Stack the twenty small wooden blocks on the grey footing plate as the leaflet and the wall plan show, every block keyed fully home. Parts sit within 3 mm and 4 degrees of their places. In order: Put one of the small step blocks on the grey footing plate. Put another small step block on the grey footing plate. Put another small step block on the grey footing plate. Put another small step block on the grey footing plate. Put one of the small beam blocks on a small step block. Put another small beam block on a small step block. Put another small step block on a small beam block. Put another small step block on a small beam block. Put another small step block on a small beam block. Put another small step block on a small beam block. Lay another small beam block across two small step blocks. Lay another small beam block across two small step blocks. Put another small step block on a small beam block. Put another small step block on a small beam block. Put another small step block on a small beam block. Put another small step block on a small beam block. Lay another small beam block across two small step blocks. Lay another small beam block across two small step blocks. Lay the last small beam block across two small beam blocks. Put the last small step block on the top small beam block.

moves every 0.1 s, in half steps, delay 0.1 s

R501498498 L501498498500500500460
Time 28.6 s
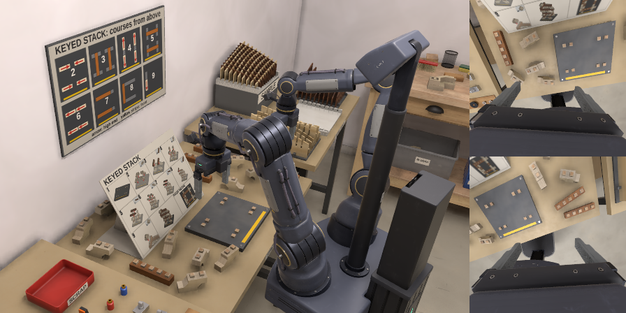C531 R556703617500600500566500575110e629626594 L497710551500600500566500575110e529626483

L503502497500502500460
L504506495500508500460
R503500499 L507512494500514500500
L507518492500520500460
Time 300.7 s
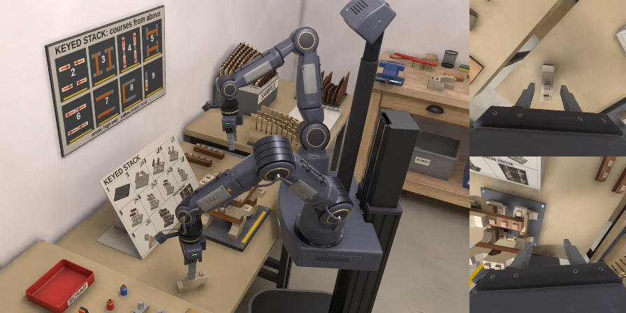C531 R513716635515599495516502599064e570619657 L484756509500600500471500596052e535641490

R475506531496536494500
R471508525493534495500
R465510523491534494500
R462510519490536494500
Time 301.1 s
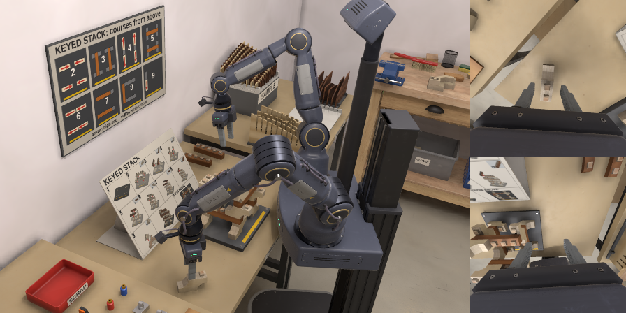C531 R508717641517598490539503592064e565621658 L484756509500600500471500596052e535641490

R461512517489534496500
R461512517489532496500
R459510516487534495500
R457510515487534495500
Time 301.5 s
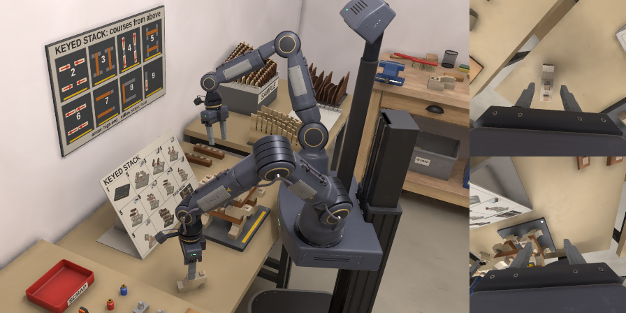C531 R498720646517596476564508576064e557624659 L484756509500600500471500596052e535641490

R459512516487534495500
R458512518487534495500
R458510520487532495500
R457510517487534495500
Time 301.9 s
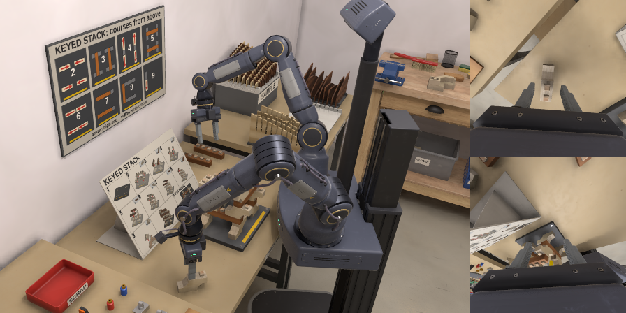C531 R489722649513592462582511556064e548630662 L484756509500600500471500596052e535641490

R459510516489534496500
R457512515489534496500
R457512517487534495500
R457510517487532495500
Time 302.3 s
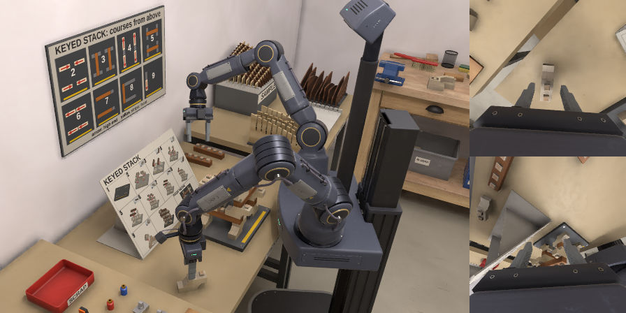C531 R479725653506587451594511532064e542636665 L484756509500600500471500596052e535641490

R455510521487534495500
R458510520489534496500
R458510520489534496500
R457510517487534495500
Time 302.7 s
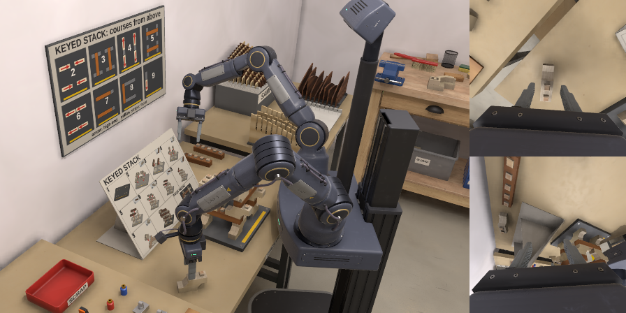C531 R470727657498582443599509509064e536642669 L484756509500600500471500596052e535641490

R455510517487534495500
R453514511487534495500
R448520505486534497500
R439530491487532499500
